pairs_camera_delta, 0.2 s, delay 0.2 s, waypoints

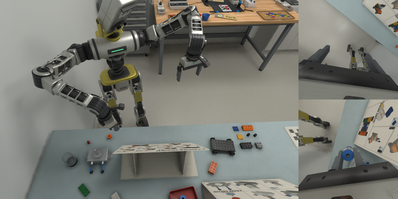R -177 135 865, 20 52 83, 55 64 -53, 30. L 212 -128 894, 1 63 77, -92 30 -23, 110. Base. Camera 958, -1 -63 -77

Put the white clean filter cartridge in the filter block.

R: position x=+1 y=+1 z=+0 rotation rx=+0.1 ry=-0.5 rz=-0.5 grip=-12 | L: position x=+1 y=+0 z=+1 rotation rx=-0.1 ry=-0.1 rz=+0.1 | base forward=-29 left=+1 turn_left=-6.0
